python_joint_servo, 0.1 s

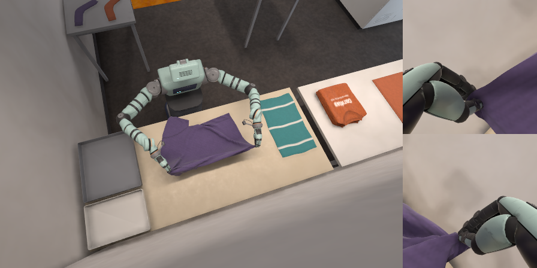R joints 91 78 -53 89 -121 40 -163, 735 -265 223, 54 19 -82, 78 26 57, 0, tips 15 39 102, 18 44 105, 6 43 104. L joints 78 71 -30 85 72 -54 38, 750 325 222, 56 -9 -82, -81 13 -57, 0, tips 16 -36 103, 19 -48 106, 7 -45 105. Torso joints 108. Base. Camera 977 -164 1430, -32 13 -94, 30 95 3
right.servo_j([1.580, 1.356, -0.921, 1.562, -2.118, 0.695, -2.845])
right.gripper.move(0.000)
right.move_thumb(0.015, 0.039, 0.102)
right.move_index(0.018, 0.044, 0.105)
right.move_middle(0.006, 0.043, 0.104)
left.servo_j([1.355, 1.240, -0.521, 1.477, 1.264, -0.941, 0.663])
left.gripper.move(0.000)
left.move_thumb(0.016, -0.036, 0.103)
left.move_index(0.019, -0.048, 0.106)
left.move_middle(0.007, -0.045, 0.105)
torso.move(0.108)
base.move(0.000, 0.000, 0.000)

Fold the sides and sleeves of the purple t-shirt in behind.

right.servo_j([1.592, 1.325, -0.929, 1.507, -2.098, 0.684, -2.884])
right.move_thumb(0.017, 0.066, 0.086)
right.move_index(0.016, 0.024, 0.093)
right.move_middle(0.004, 0.036, 0.100)
left.servo_j([1.374, 1.196, -0.534, 1.430, 1.205, -0.934, 0.674])
left.move_thumb(0.017, -0.064, 0.086)
left.move_index(0.016, -0.025, 0.093)
left.move_middle(0.004, -0.034, 0.098)
